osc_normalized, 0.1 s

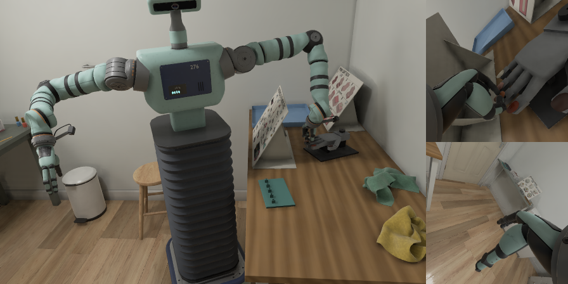R 285 -478 223, 0 0 -100, 100 0 0, 81, tips 13 -10 103, 18 89 104, 3 90 105. L 110 519 77, 5 0 -100, 100 -1 5, 0, tips 15 -29 91, 16 -44 92, 6 -37 54. Base. Camera 1165 -184 676, -88 21 -42, 27 96 -8

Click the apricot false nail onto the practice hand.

[0.000, 0.000, 0.000, 0.000, 0.000, 0.000, -1.00, 0.000, 0.000, 0.000, 0.000, 0.000, 0.000, 0.000, 0.000, 0.000, 0.000, 0.000, 0.000, 0.000, 0.000, 0.000, 0.99, 0.000, 0.000, 0.000, 0.000, 0.000, 0.000, 0.000, 0.000, 0.000, 0.000, 0.000, 0.000]
